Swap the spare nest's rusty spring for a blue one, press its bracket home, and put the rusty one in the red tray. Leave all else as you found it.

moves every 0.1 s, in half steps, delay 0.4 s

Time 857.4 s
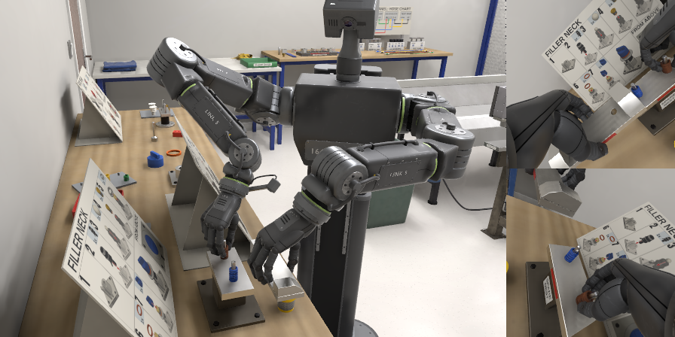C522 R487625444500600500446500416013t513526605i520552606m505551606r491534556l482533550e454539508 L512610405499600500596501529040t512487605i517435606m503434605r489434602l477439591e596571451

R503440503l501500498
R503430503r500500498l500500498
R501418502t501511496i499496498m499493497r500500498
R494406500i499495498r500500498l500500498
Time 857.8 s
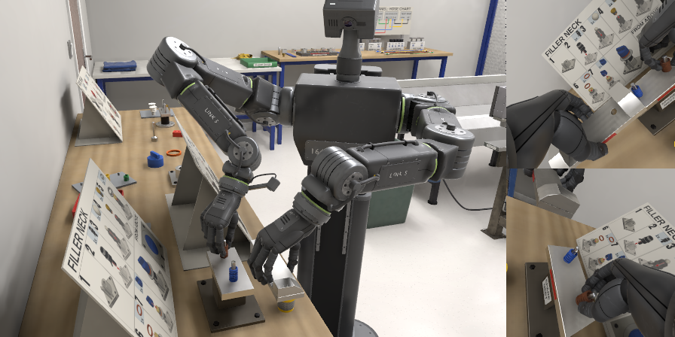C522 R487624444500600500446500416011t513527605i520551605m506551606r492534554l482533549e454539508 L512610404499600500596501529040t512487605i517435606m503434605r489434602l477439591e596571451

R478394497r500500498
R458386495t501512496r500500498l500501498
R444384496m500493497r500500498
R435386501503498501500i499494498r500501498l500501498e480500558
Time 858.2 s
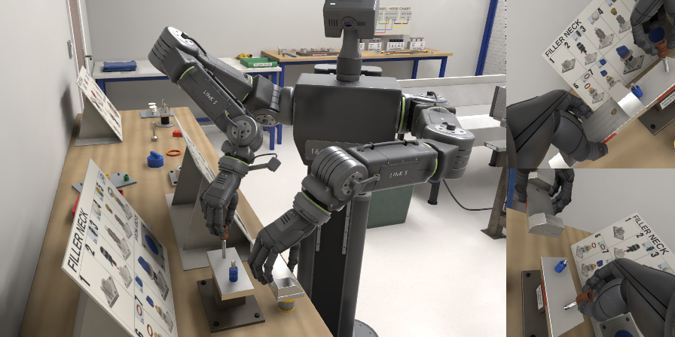C522 R486611444500600500446500416011t513528604i520552605m505551606r492533552l482533547e454534514 L512610404499600500596501529040t512487605i517435606m503434605r489434602l477439591e596571451

R425398515r500501498
R416412531501498502500e472518571
R406436552500498500500e470524584
R399458569e472528596
